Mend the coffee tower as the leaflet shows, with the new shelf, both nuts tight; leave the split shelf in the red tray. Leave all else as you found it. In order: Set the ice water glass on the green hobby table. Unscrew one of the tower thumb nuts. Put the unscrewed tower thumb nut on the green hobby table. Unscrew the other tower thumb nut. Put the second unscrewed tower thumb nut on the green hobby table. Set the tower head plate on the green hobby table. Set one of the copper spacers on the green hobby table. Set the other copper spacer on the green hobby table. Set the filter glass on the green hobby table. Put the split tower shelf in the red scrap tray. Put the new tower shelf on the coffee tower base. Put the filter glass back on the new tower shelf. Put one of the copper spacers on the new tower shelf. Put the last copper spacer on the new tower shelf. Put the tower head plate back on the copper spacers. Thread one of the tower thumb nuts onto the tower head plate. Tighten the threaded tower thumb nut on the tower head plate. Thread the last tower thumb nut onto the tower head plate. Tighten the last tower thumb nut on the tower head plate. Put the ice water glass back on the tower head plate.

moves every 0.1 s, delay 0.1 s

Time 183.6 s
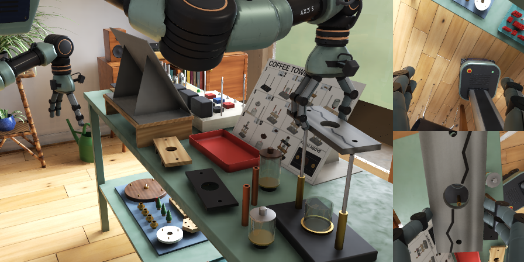C521 R562565440501600501404501471074t500453645i512544646m488543646e500515392 L394608561498600500577501437126t500575645i512426647m488426647e343563502

hold
R498496499
R496492500
R489490504
R479491508
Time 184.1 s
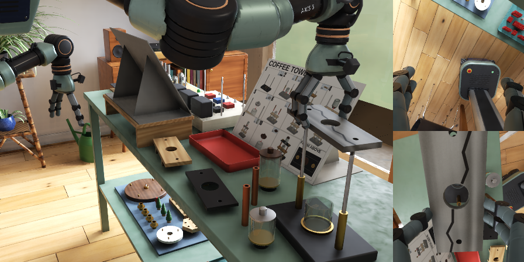C521 R562564440501600501404501471074t500453645i512544646m488543646e500514392 L394608561498600500577502437126t500575645i512426647m488426647e343563502

R468493511500499499500
R461497514
R463505520500498501500
R471513526500498501500
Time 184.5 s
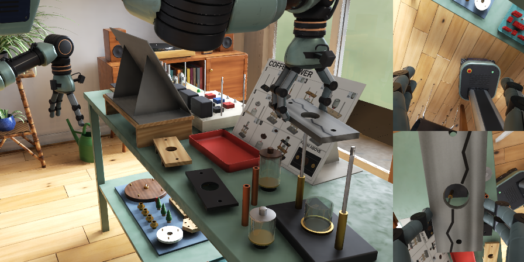C521 R551562444502600501405502470074t500453645i512544646m488543646e499506384 L394608561498600500577502437126t500575645i512426647m488426647e343563502

R478519532501498500500
R481522536500498500500
R480522536500498500500
R478520537500497500500
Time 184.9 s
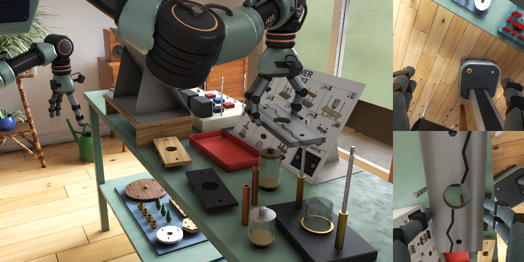C521 R541569457501600501405501467074t500453645i512544646m488543646e495524393 L394608561498600500577502437126t500575645i512426647m488426647e343563502

R482516537 L498499499
R487513541500498500500
R492511544500498500500
R494510545500498500500
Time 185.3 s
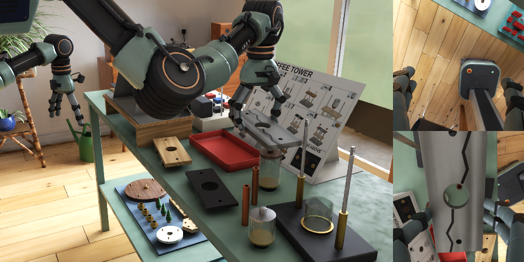C521 R534577473501600501407501464074t500453645i512543646m488543646e488541412 L394608561498600500577502437126t500575645i512426647m488426647e343563502

R494509545500498499500
R494508544500498499500
R493508543500497499500
R493508542
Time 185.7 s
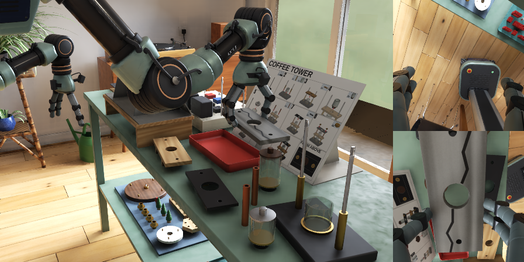C521 R531582492500600501408501462074t500453645i512543646m488543646e482547435 L394608561498600500577502437126t500575645i512426647m488426647e343563502

R493508543500498499500
R492507543500498500500
R490504543
R489502542500499499500
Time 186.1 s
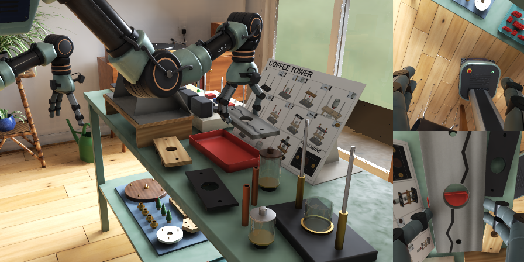C521 R528586511500600501409501458074t500453645i512543646m488543646e477545454 L394608561498600500577502437126t500575645i512426647m488426647e343563502

R490501543501499499500
R491500543501498499500
R491500542
R490501541500499500500
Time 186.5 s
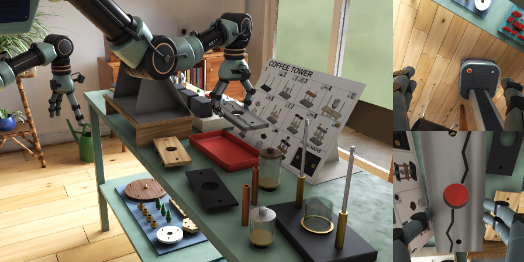C521 R524587529501600501410501457074t500453645i512543646m488543646e474538468 L394608561498600500577501437126t500575645i512426647m488426647e343563502

R491501534500499500500
R493501525
R496500512
hold
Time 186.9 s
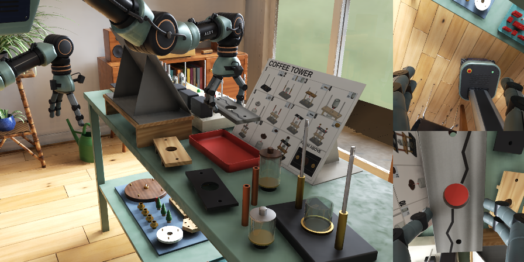C521 R521589544501600500411501455074t500453645i512543646m488543646e474526480 L394608562498600500577501437126t500575645i512426647m488426647e343563502

R500498498
hold
hold
hold
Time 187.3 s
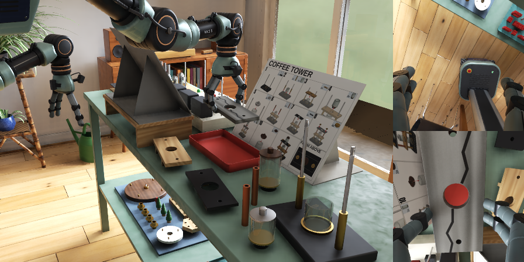C521 R521589545501600501411501455074t500453645i512543646m488543646e474525481 L394608561498600500577501437126t500575645i512426647m488426647e343563502

hold
hold
R499499498
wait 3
R499500498 L500501499
R499505498e501505501 L500506499e501507501
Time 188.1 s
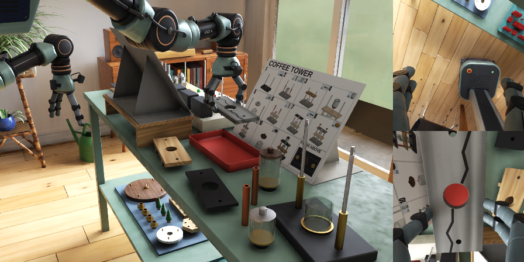C521 R521589545501600501411501455074t500453645i512543646m488543646e474525481 L394608561498600500577501437126t500575645i512426647m488426647e343563502

R499513498e501513501 L499514499e501515502
R499520499e501519501 L499521499e501521502
R500525500e501519501 L500526500e501522501
R500526499e501519502 L500527500e501522501
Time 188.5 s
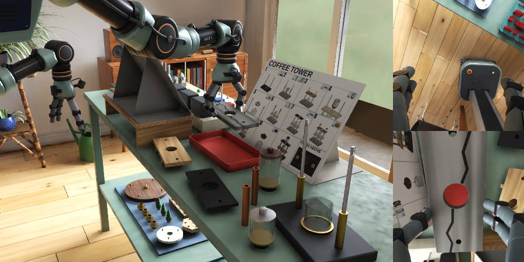C521 R521595544501600501411501455074t500453645i512543646m488543646e474531481 L394614561498600500577501437126t500575645i512426647m488426647e343568502

R499522498e501520501 L499522499e501522501
R499519499e500520501 L499520499e501522501
R498519499e500520501 L499521499e501522501
R499520499e500520501 L499521499e501522501
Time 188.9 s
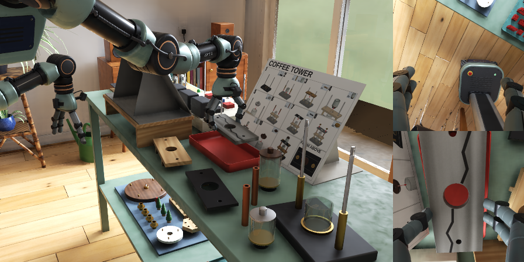C521 R521605545501600501411501455074t500453645i512543646m488543646e474540481 L394625561498600500577501437126t500575645i512426647m488426647e343577502

R499520499e501520501 L499521499e501522501
R499519499e501520501 L499519499e501521501
R499515499e500521500 L499515499e502521502
R499507499e500514500 L500508499e502514502
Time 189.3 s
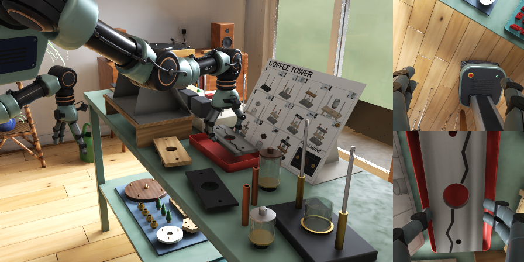C521 R521615545501600501411501455074t500453645i512543646m488543646e474550481 L394634561498600500577501437126t500575645i512426647m488426647e343587502

L500502500
hold
hold
hold
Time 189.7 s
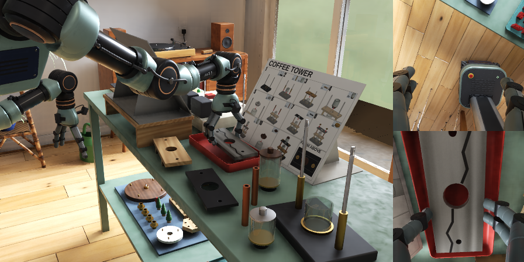C521 R521617545501600501411501455074t500453645i512543646m488543646e474553481 L394636561498600500577501437126t500575645i512426647m488426647e343591502

hold
R499502500
R498506501
R497511501
